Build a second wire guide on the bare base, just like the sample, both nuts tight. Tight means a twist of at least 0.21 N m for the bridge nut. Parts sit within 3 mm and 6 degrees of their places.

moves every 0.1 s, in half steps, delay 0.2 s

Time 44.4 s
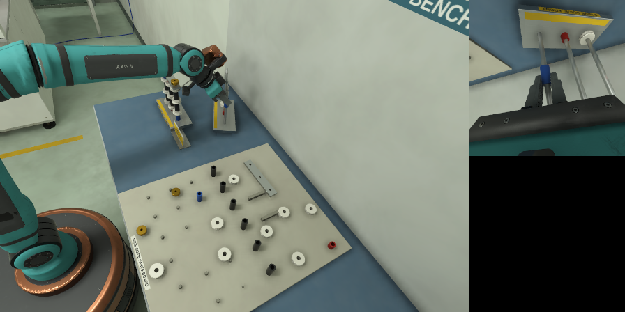C549 R509645439558578524462500592016

R496572498
R496552498
R498532500
R498518500
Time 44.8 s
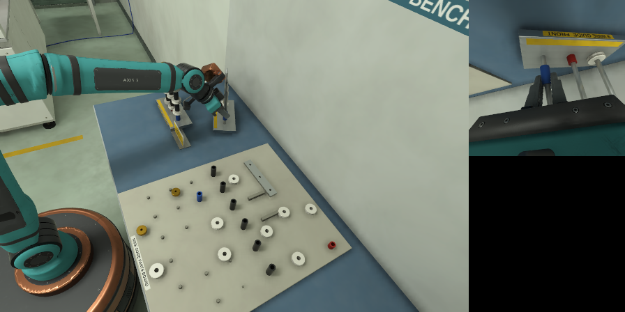C549 R509661439558578524462500592016

hold
R498500500500500500510
R498498498500500500509
hold
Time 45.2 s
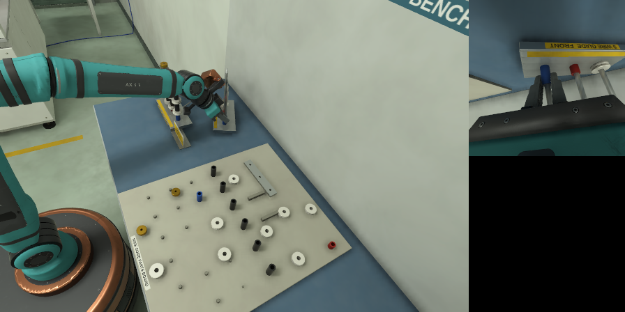C549 R509664439558578524462500592016

hold
hold
hold
R498486500
R498470500
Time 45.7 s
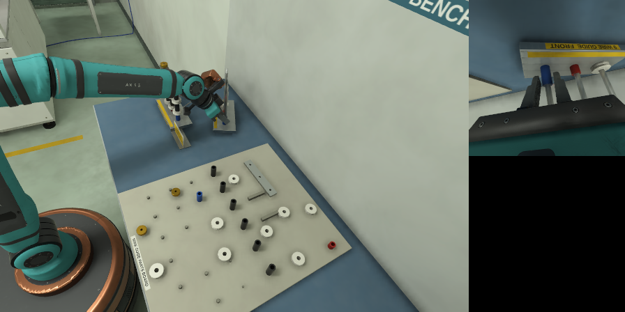C549 R509664439558578524462500592025

R498438500
R498410500
R498384498
R498366500
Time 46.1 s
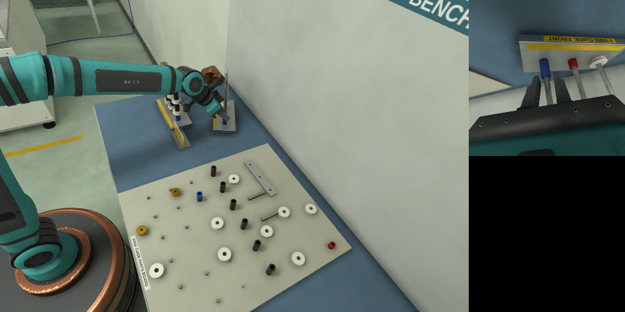C549 R509659439558578524462500592025

R498356500
R498354498
R499364492
R498382480500502500503
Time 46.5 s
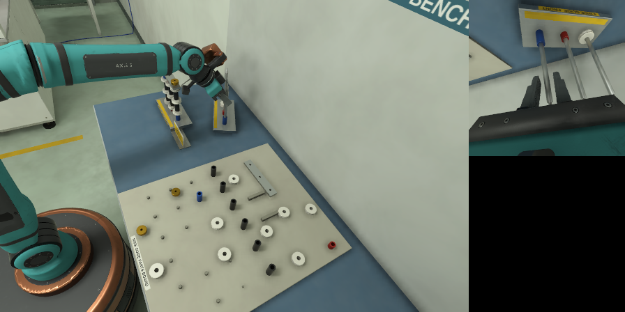C549 R509639439558578524462500592025

R499422452500504500500
R498464423500508500500
R496502393500510500500
R495526375500512500504
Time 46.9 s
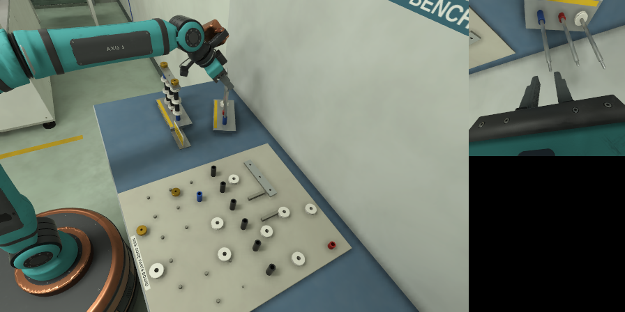C549 R509622435558578523463500593028

R496540363500514500500
R496544362500514500500
R494546360500514500500
R494546360498514500505
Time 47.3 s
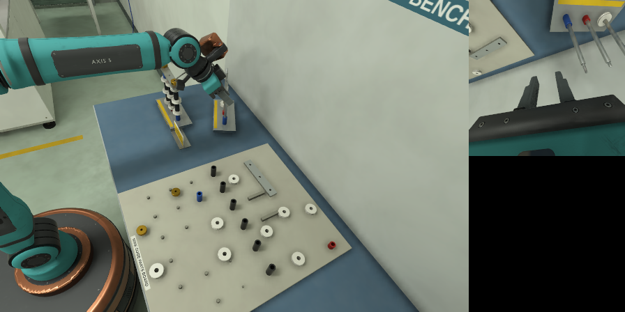C549 R509626416560578520469500595032

R494546360498514500500
R495546360498514500500
R496546360498514500500
R495544358500514500504
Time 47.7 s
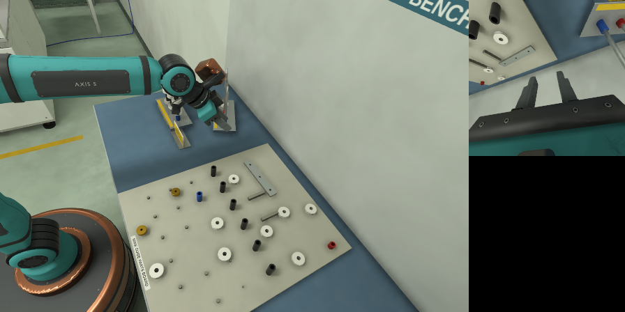C549 R508634391561578515477500597037

R495546358498514500500
R494546360500514500500
R494546360498516500500
R496546360498516498504
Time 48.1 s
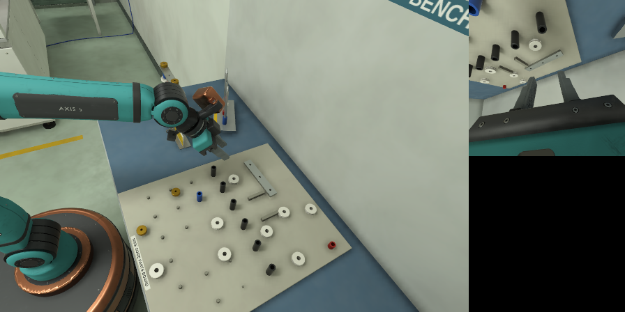C549 R508641371562578511483499599041

R495548361498514498500
R495550367498512500500
R494552377498510500500
R495554391500510500500
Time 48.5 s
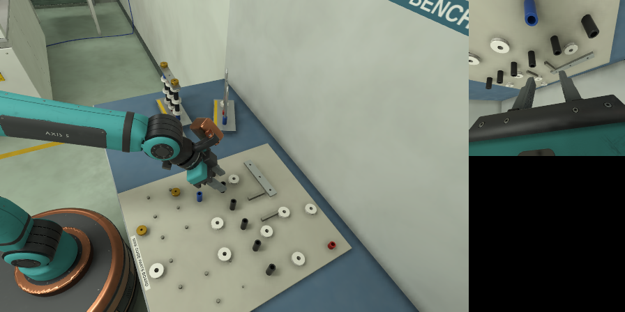C549 R507650347563578506491500600045

R497546417
R498536443
R497520468
hold
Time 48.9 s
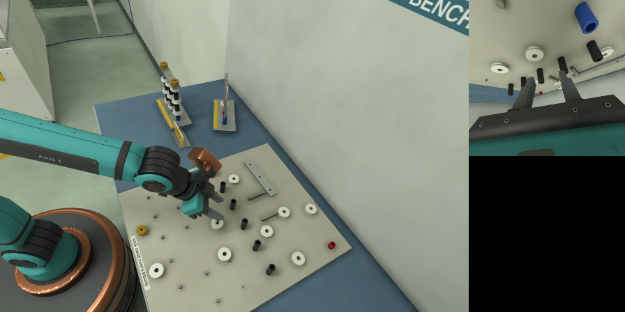C549 R507657333563578504495499600045

hold
hold
hold
R498506500
R498516500
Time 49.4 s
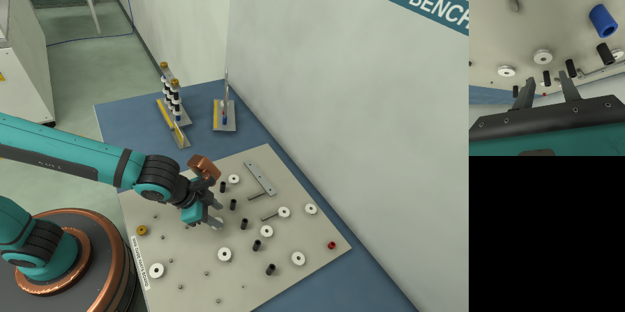C549 R507659330563578503495500600045

R496534499
R496546499
R496546499
R498538499
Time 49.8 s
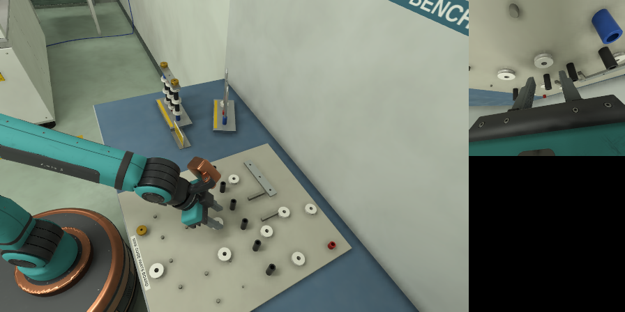C549 R507663330563578503495500600045

R498524500
R498514500
R496508501
hold
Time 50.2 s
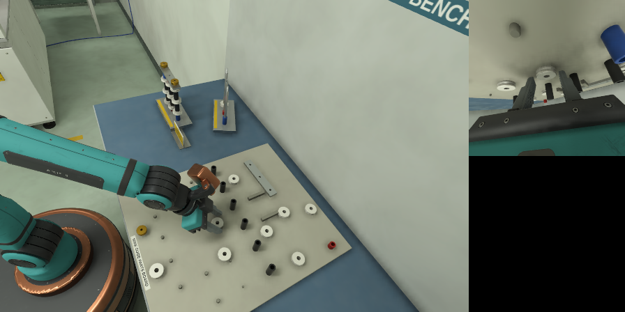C549 R507669330563578503495500600045

hold
hold
R498496500500500500460
R498496500500500500460
R498496500500500500460
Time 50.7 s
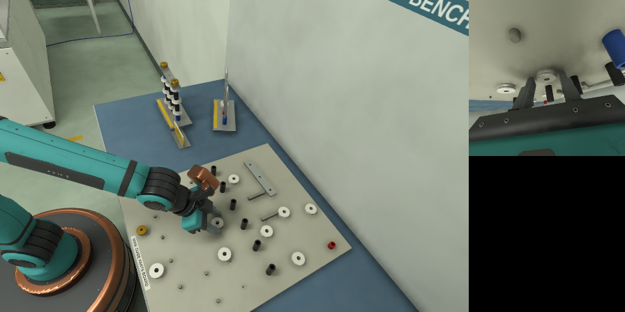C549 R507670330563578503495500600045

hold
R498498499
hold
hold
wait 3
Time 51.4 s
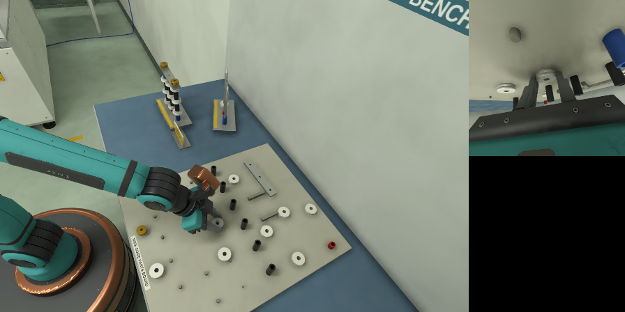C549 R507670330563578503495500600035

R498484500
R497468503
R498444519
R497424540
R499418572
R498420601
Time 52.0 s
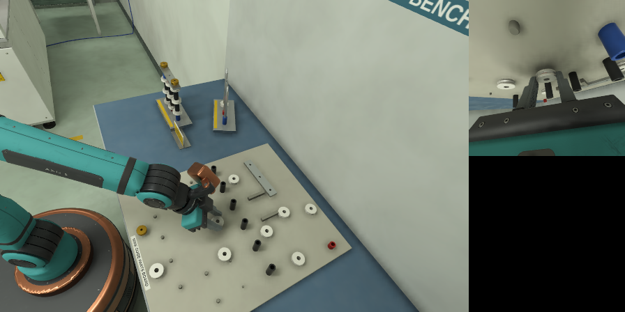C549 R507665331563578503496500600035

R499426620
R499430630
R500432632
R499432634
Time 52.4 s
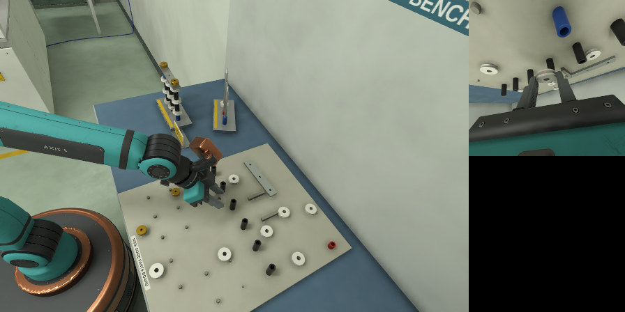C549 R507654344563578503496500600035

R499432632
R499432634
R499432634
R501432634
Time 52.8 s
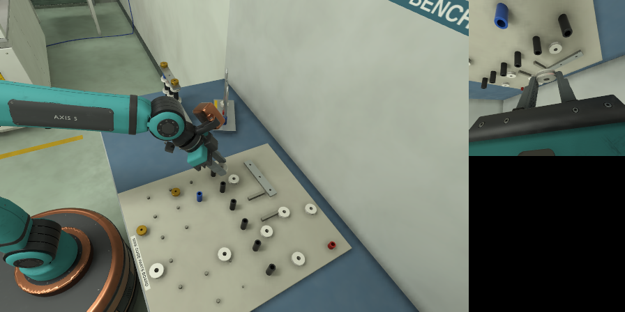C549 R507644365563578502496500600035

R501432634
R498432632
R498434632
R498434632
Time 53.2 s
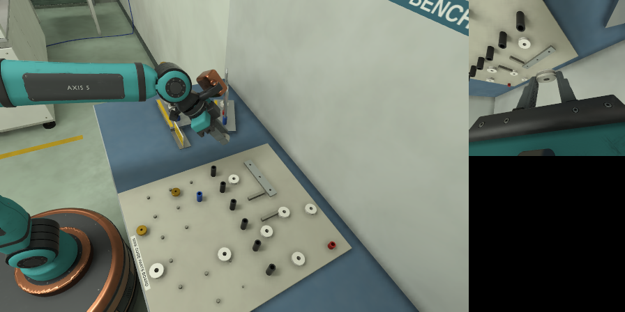C549 R507632389563578503496500600035

R499438634
R499446636
R500458640
R500472640
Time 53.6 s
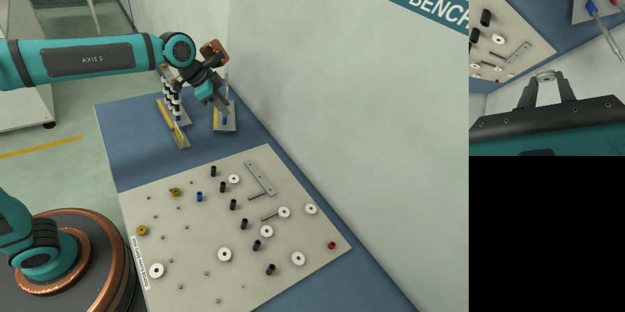C549 R508623407563578503496500600035

R500488640
R501500636
R499512628
R498520616
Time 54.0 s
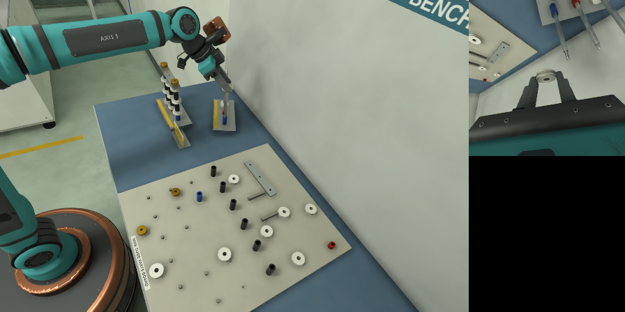C549 R508618433563578503496500600035

R498522591
R499520562
R500512533
hold
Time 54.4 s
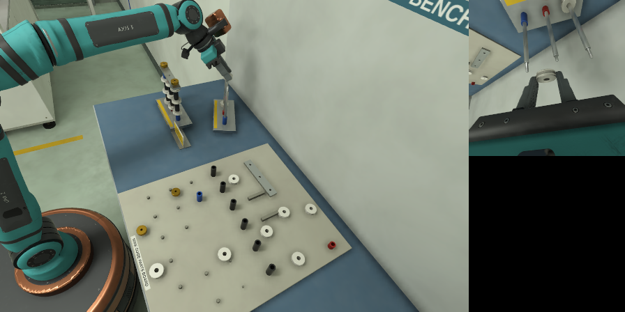C549 R508621449563578503496500600035

hold
R498498500
hold
hold
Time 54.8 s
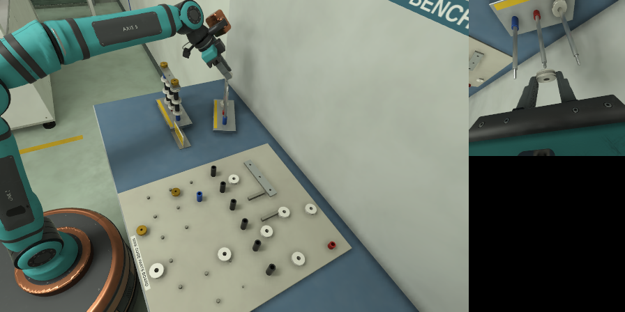C549 R508623453563578503495500600035

R498506499
R498516499
R498528499
R498534499
R498530499
